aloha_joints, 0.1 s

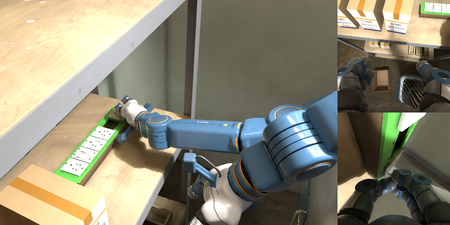R joints -47 113 -94 49 12 37 58, 731 -34 58, 75 -59 -30, 51 23 83, 0, tips 0 -7 107, 15 5 110, -16 6 110. L joints -106 12 -134 132 12 14 57, 398 359 209, 57 10 -82, 17 -98 0, 84, tips 0 54 116, 15 -53 117, -15 -52 117. Torso joints 339. Camera 317 678 674, 29 -74 -61, -93 -36 0
[-1.854, 0.205, -2.347, 2.300, 0.217, 0.249, 0.999, 0.73, 0.000, 0.054, 0.116, 0.015, -0.053, 0.117, -0.015, -0.052, 0.117, -0.813, 1.974, -1.644, 0.861, 0.212, 0.648, 1.014, 0.00, 0.000, -0.007, 0.107, 0.015, 0.005, 0.110, -0.016, 0.006, 0.110, 0.339]

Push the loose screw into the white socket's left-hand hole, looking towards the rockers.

[-1.854, 0.205, -2.347, 2.300, 0.217, 0.249, 0.999, 0.74, 0.000, 0.054, 0.116, 0.015, -0.053, 0.117, -0.015, -0.053, 0.117, -0.804, 1.978, -1.649, 0.841, 0.210, 0.667, 1.024, 0.00, 0.000, -0.006, 0.106, 0.016, 0.004, 0.110, -0.016, 0.004, 0.109, 0.339]
